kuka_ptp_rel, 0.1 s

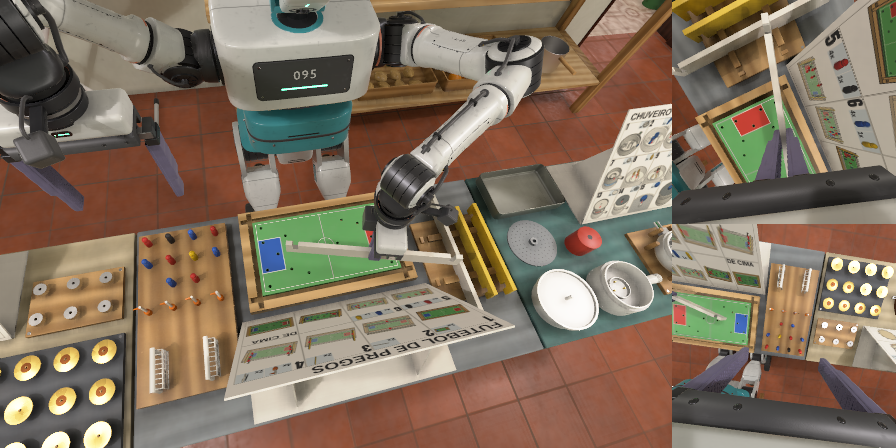R joints -21 137 46 85 -46 106 -151, 404 -314 292, 0 0 -100, 0 -100 0, 128. L joints 117 19 -110 84 117 -84 132, 492 82 87, 0 0 -100, 96 -28 0, 9. Torso joints 255. Base. Camera 732 -116 747, -43 18 -89, 23 97 8

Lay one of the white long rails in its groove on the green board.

R: PTP_REL {A1 0.07, A2 -0.03, A3 0.01, A4 0.07, A5 0.01, A6 0.01, A7 0.04}
L: PTP_REL {A1 -0.63, A2 -2.15, A3 0.05, A4 -2.18, A5 0.37, A6 0.19, A7 3.11}
L: GRIP(0.0)
